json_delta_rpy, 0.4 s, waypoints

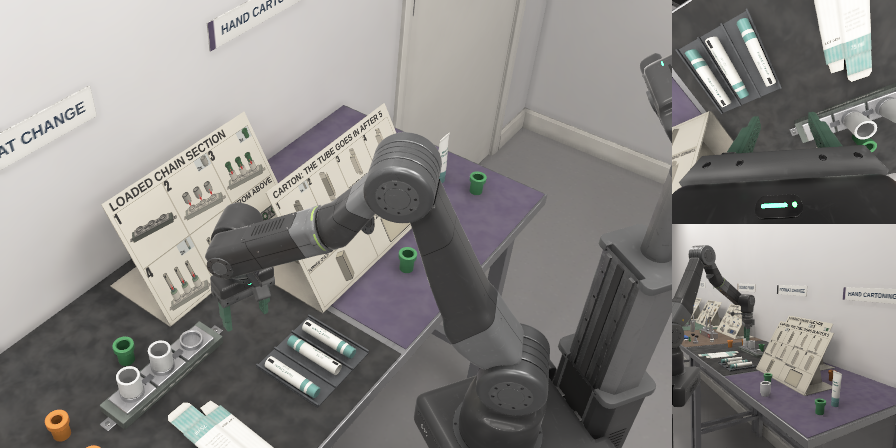R 438 -343 143, 0 0 -100, 97 23 0, 69. Base. Camera 669 663 1307, -28 -69 -67, -93 37 2

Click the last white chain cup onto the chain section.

{"arm": {"position": {"x": -158.2, "y": 14.2, "z": 6.5}, "rotation": {"roll": -0.1, "pitch": 0.2, "yaw": -3.0}, "grip": 0.66}}
